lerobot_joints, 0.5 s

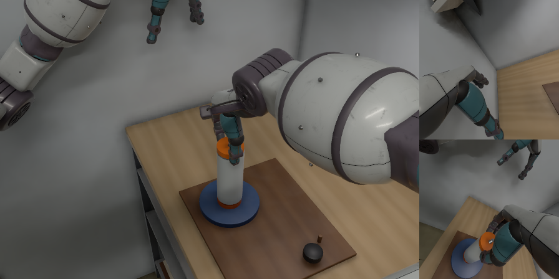R joints 129 32 -109 110 83 -40 22, 662 80 199, 0 0 -100, 49 87 0, 49, tips 22 20 153, 29 89 155, 6 89 154. L joints 79 42 -17 106 46 -105 24, 762 347 341, 0 0 -100, -100 0 0, 119, tips 21 13 152, 30 -130 154, 6 -130 154. Torso joints 455. Camera 192 -350 767, 52 54 -66, 71 -70 -2
{"right_j1.pos": 129.2, "right_j2.pos": 32.2, "right_j3.pos": -108.5, "right_j4.pos": 110.3, "right_j5.pos": 83.5, "right_j6.pos": -40.4, "right_j7.pos": 22.3, "right_grip.pos": 41, "right_thumb_x.pos": 22.3, "right_thumb_y.pos": 19.8, "right_thumb_z.pos": 153.4, "right_index_x.pos": 29.5, "right_index_y.pos": 89.2, "right_index_z.pos": 154.6, "right_middle_x.pos": 6.0, "right_middle_y.pos": 89.1, "right_middle_z.pos": 154.4, "left_j1.pos": 78.5, "left_j2.pos": 41.7, "left_j3.pos": -17.3, "left_j4.pos": 105.9, "left_j5.pos": 45.9, "left_j6.pos": -105.4, "left_j7.pos": 24.3, "left_grip.pos": 100, "left_thumb_x.pos": 21.3, "left_thumb_y.pos": 13.5, "left_thumb_z.pos": 151.9, "left_index_x.pos": 30.0, "left_index_y.pos": -129.6, "left_index_z.pos": 153.6, "left_middle_x.pos": 5.8, "left_middle_y.pos": -130.1, "left_middle_z.pos": 154.5, "t1.pos": 455.2}

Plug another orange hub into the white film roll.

{"right_j1.pos": 128.9, "right_j2.pos": 32.4, "right_j3.pos": -107.6, "right_j4.pos": 109.6, "right_j5.pos": 87.1, "right_j6.pos": -40.5, "right_j7.pos": 16.4, "right_grip.pos": 45, "right_thumb_x.pos": 22.3, "right_thumb_y.pos": 16.7, "right_thumb_z.pos": 153.4, "right_index_x.pos": 29.5, "right_index_y.pos": 91.8, "right_index_z.pos": 154.7, "right_middle_x.pos": 6.3, "right_middle_y.pos": 91.8, "right_middle_z.pos": 154.5, "left_j1.pos": 78.5, "left_j2.pos": 41.7, "left_j3.pos": -17.3, "left_j4.pos": 106.0, "left_j5.pos": 45.9, "left_j6.pos": -105.4, "left_j7.pos": 24.3, "left_grip.pos": 100, "left_thumb_x.pos": 21.3, "left_thumb_y.pos": 13.5, "left_thumb_z.pos": 151.9, "left_index_x.pos": 30.0, "left_index_y.pos": -129.6, "left_index_z.pos": 153.6, "left_middle_x.pos": 5.8, "left_middle_y.pos": -130.1, "left_middle_z.pos": 154.5, "t1.pos": 455.2}
